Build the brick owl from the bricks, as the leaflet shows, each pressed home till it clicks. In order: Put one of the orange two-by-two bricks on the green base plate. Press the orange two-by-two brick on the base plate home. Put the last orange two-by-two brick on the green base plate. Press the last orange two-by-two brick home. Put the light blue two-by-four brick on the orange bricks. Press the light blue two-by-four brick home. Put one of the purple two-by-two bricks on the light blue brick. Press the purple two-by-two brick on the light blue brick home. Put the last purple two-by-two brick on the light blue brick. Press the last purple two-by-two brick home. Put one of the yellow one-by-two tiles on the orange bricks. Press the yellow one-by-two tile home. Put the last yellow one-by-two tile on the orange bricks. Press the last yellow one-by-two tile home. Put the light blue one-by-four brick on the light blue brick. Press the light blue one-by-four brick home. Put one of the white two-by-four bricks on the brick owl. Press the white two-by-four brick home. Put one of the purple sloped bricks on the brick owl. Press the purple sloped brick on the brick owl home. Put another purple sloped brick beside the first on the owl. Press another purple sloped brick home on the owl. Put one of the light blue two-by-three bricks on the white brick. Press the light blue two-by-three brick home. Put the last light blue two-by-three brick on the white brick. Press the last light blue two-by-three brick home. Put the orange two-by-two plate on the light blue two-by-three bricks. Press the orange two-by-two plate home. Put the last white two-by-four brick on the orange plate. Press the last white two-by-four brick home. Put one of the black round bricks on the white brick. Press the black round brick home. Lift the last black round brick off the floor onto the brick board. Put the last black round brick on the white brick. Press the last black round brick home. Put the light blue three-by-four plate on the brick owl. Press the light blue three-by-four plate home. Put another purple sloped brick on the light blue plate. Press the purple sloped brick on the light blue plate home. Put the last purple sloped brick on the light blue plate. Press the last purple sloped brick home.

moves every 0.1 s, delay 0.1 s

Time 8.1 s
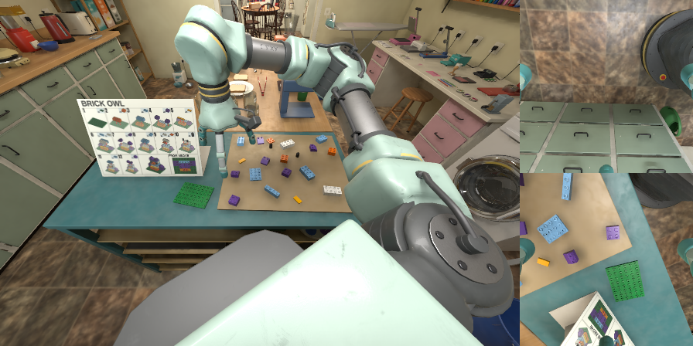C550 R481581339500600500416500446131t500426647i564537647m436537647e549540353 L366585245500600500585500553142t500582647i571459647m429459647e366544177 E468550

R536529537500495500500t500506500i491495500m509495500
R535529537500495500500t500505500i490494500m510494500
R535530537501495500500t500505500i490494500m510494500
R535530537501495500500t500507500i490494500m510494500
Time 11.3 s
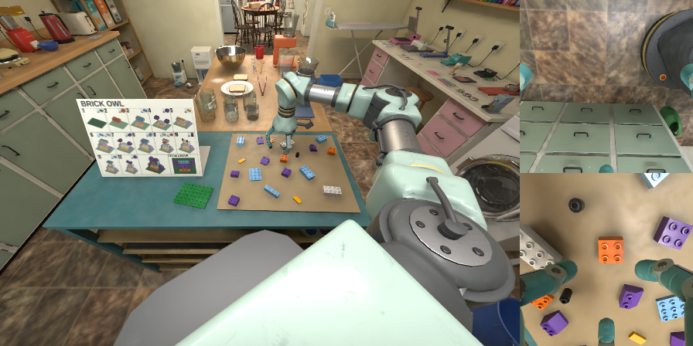C550 R523619393500600500430500428073t500461646i533519647m452528648e579555351 L365582249500600500585500553142t500582647i571459647m429459647e365543181 E468550

Rm485509497
Rm485509496
Rm487507497
Rm491505498
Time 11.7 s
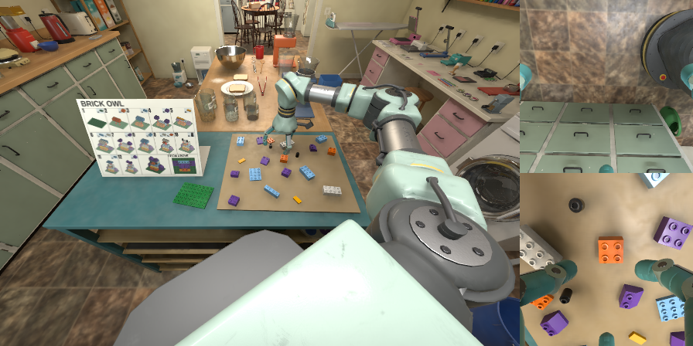C550 R523619393500600500430500428087t500461646i533519647m434538644e579555351 L365582249500600500585500553142t500582647i571459647m429459647e365543181 E468550

Rm493504498
Rm494503498
Rm494503499
Rm495502499
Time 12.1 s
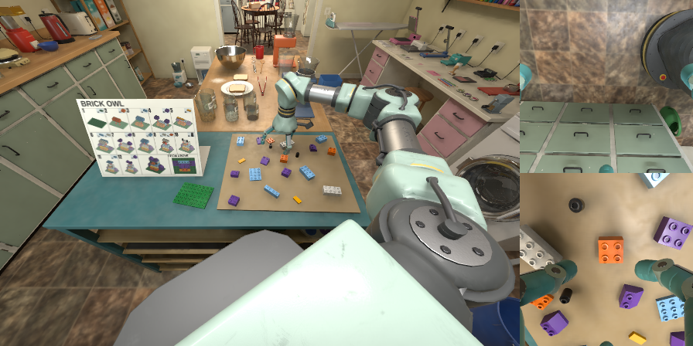C550 R523619393500600500430500428093t500461646i533519647m426543642e579555351 L365582249500600500585500553142t500582647i571459647m429459647e365543181 E468550

Rm496503499
Rm495503498
R500500499m495503498
R500508498500499500500m495503498
R500517497m495503497
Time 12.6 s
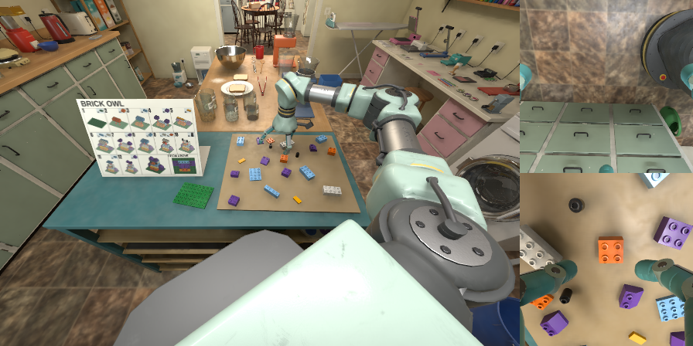C550 R523619393500600500430500428098t500461646i533519647m419547640e579555351 L365582249500600500585500553142t500582647i571459647m429459647e365543181 E468550

R500524496500498500500m496502498
R499526495
R500523496
R500519497501499501500
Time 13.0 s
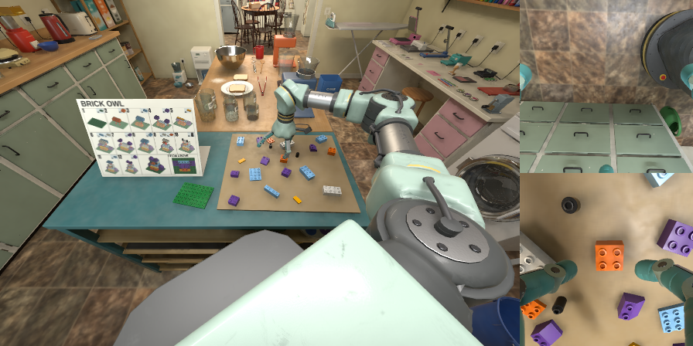C550 R523626392501600500432500427102t500461646i534519647m414550637e579559351 L365582249500600500585500553142t500582647i571459647m429459647e365543181 E468550

R501515498
R501513499
R501513499500500500500
R501512499
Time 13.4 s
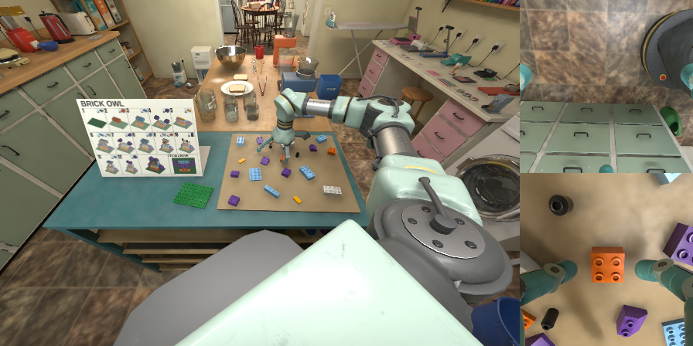C550 R523632392500600500432500427102t500461646i534519647m414550637e579561350 L365582249500600500585500553142t500582647i571459647m429459647e365543181 E468550

hold
R501504499
hold
hold
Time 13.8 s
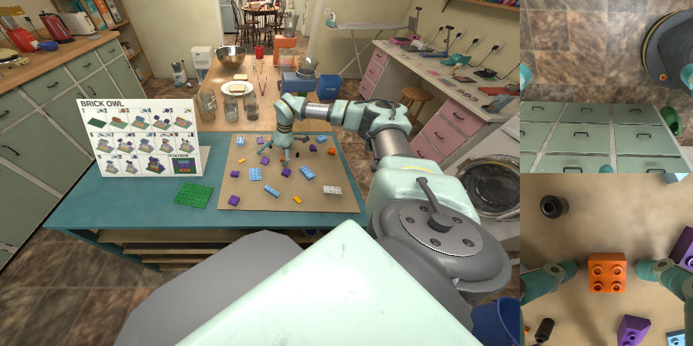C550 R523635392500600500432500427102t500461646i534519647m414550637e579562350 L365582249500600500585500553142t500582647i571459647m429459647e365543181 E468550

hold
R501500499
R501501499
hold
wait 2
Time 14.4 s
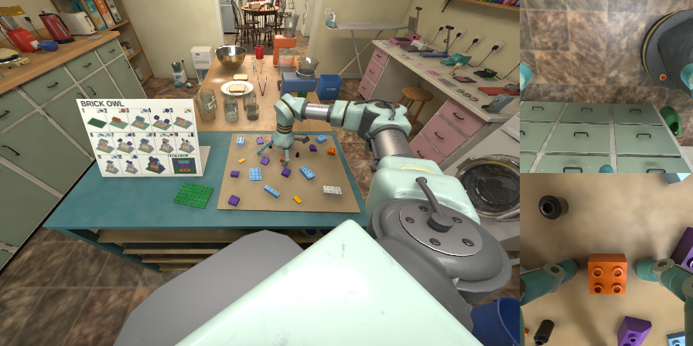C550 R523635392500600500432500427102t500461646i534520646m414550637e579563350 L365582249500600500585500553142t500582647i571459647m429459647e365543181 E468550

R501501500
R501502500
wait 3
R501498499
R501495499
R501494499
hold
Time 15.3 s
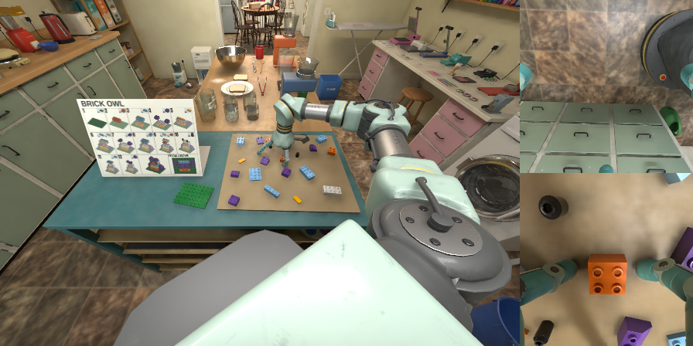C550 R524637387500600500432500427103t500461646i534520647m414550637e580564346 L366584245500600500585500553142t500582647i571459647m429459647e366545177 E468550

hold
hold
hold
hold
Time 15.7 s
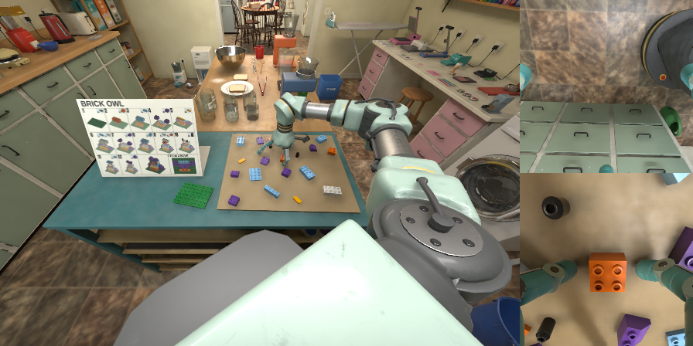C550 R523634392500600500432500427103t500461646i534520647m414550637e579562350 L365582249500600500585500553142t500582647i571459647m429459647e365543181 E468550

Rt500510500i491495500
Rt500511502i493496502
Rt500512501i492496501
Rt500512500i491495500
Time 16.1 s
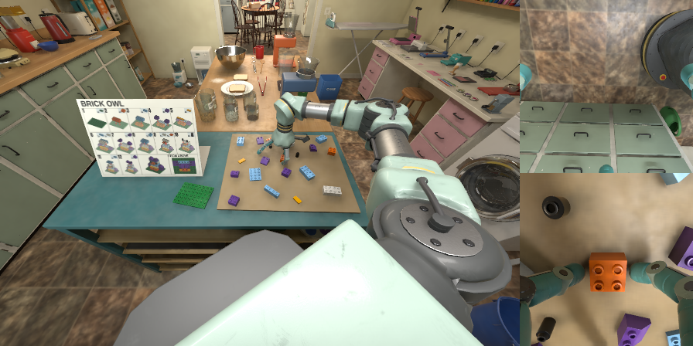C550 R523634392500600500432500427090t500472648i527516648m414550637e579562350 L365582249500600500585500553142t500582647i571459647m429459647e365543181 E468550

Rt500509499i490494499
Ri492495499
hold
Rt500503499i495496498
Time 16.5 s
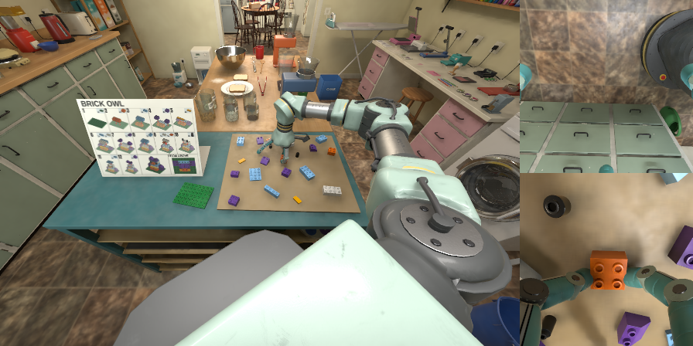C550 R524635387500600500432500427080t500478647i520513648m414550637e580564346 L366584245500600500585500553142t500582647i571459647m429459647e366544177 E468550

Ri495495498
Rt500504499
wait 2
Ri496494498
hold
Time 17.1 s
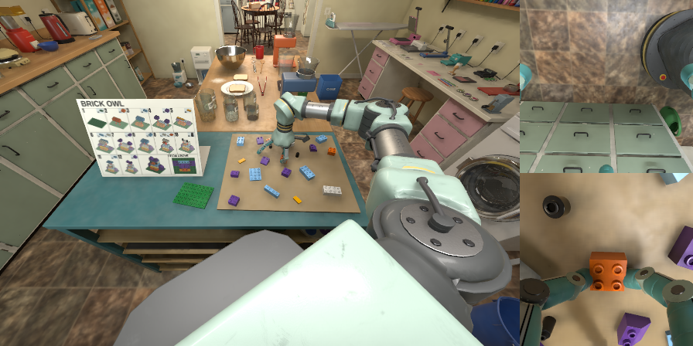C550 R523634392500600500432500427079t500479648i519513648m414550637e579562350 L365582249500600500585500553142t500582647i571459647m429459647e365543181 E468550

hold
Rt500504498
Ri496495498
Rt500505498
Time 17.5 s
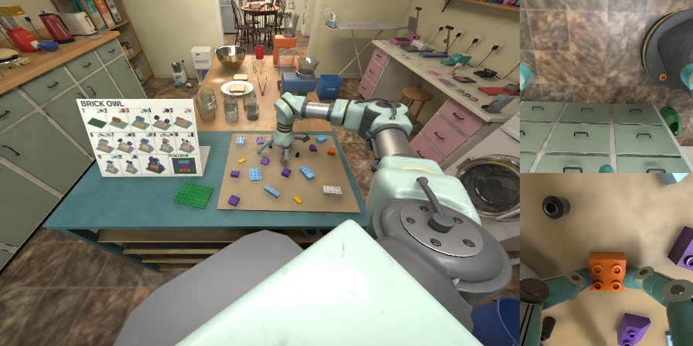C550 R523634392500600500432500427080t500478647i519512647m414550637e579562350 L365582249500600500585500553142t500582647i571459647m429459647e365543181 E468550

R500498500
R500496499i496496498
R500494499t500504499
R501491499i496495498
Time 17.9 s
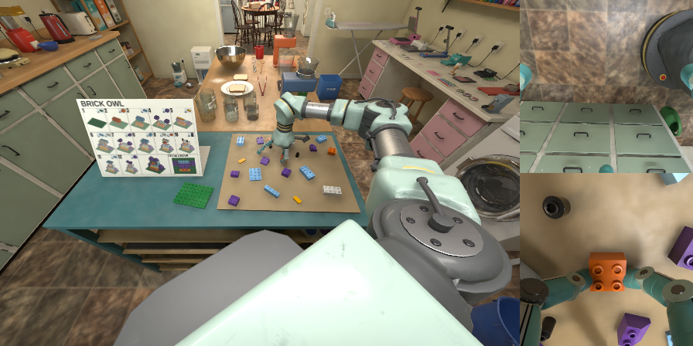C550 R523634392500600500432500427079t500480647i519512647m414550637e579562350 L365582249500600500585500553142t500582647i571459647m429459647e365543181 E468550

R501487499t500504499i494492497
R501483500t500506499i492490496
R500479500t500507498i491488495
R500474500t500508497i490488494
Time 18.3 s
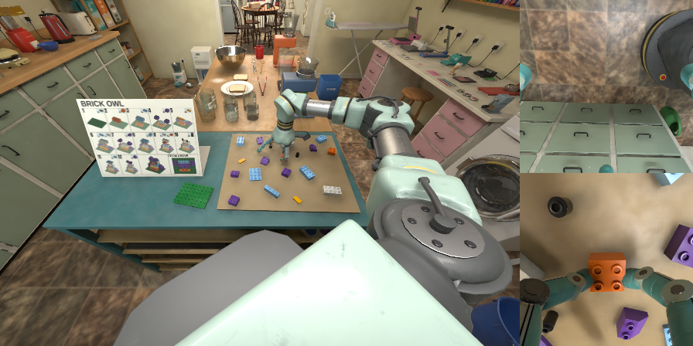C550 R523630392500600500432500427078t500480648i519512648m414550637e579560350 L365582249500600500585500553142t500582647i571459647m429459647e365543181 E468550

R501474499t500509496i490487493
R501481500
R501489499
hold
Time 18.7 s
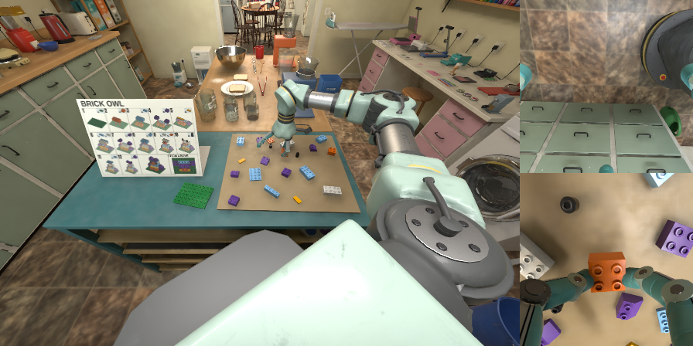C550 R523623392500600500432500427078t500481647i519511648m414550637e580557350 L365582249500600500585500553142t500582647i571459647m429459647e365543181 E468550

hold
hold
R494499496
R487499492
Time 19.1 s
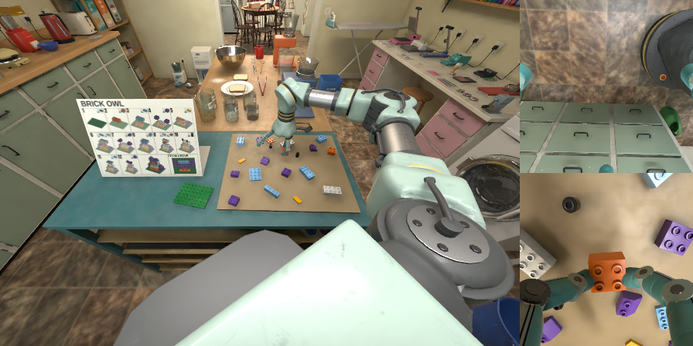C550 R523623392500600500432500427078t500481647i519511648m414550637e580557350 L365582249500600500585500553142t500582647i571459647m429459647e365543181 E468550

R477499487
R470499483
R462499479499501500500
R456498476
